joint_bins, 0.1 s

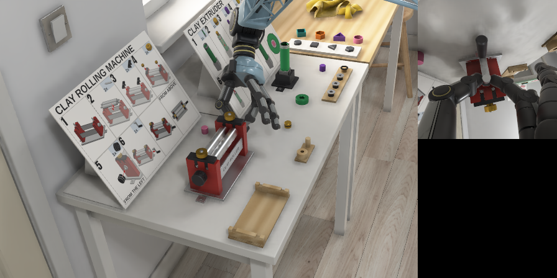R joints 20 71 -34 74 71 91 134, 723 -303 74, 14 73 -66, -89 39 24, 9, tips 0 -19 175, 30 95 176, 0 13 176, -30 95 176. Torso joints 530. Base. Camera 706 915 917, 7 -80 -59, -100 -1 -9

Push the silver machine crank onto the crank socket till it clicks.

128 128 128 128 128 128 128 0 128 128 128 128 128 128 128 128 128 128 128 128 128 128 128 128
